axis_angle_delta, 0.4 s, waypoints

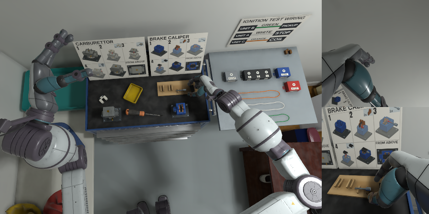R 760 -434 48, 18 59 -78, 95 -30 -1, 19, tips 22 31 153, 23 86 154, 9 54 93. L 756 -32 610, 34 -93 17, -94 -32 14, 119, tips 21 14 152, 30 -130 154, 6 -130 154. Base. Camera 443 -180 1077, 24 -7 -97, -26 -96 0

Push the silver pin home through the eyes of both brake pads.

right position: 0.4 1.3 -1.6; rotation: -0.87 -0.15 -0.47 0.1; gripper: 1.0; thumb: 0.0 0.7 0.0; index: 0.0 -0.5 0.0; middle: 0.0 0.0 0.0
left position: 0.1 0.0 0.0; thumb: 0.0 0.0 0.0; middle: 0.0 0.0 0.0
base: 0.0 0.0 0.0
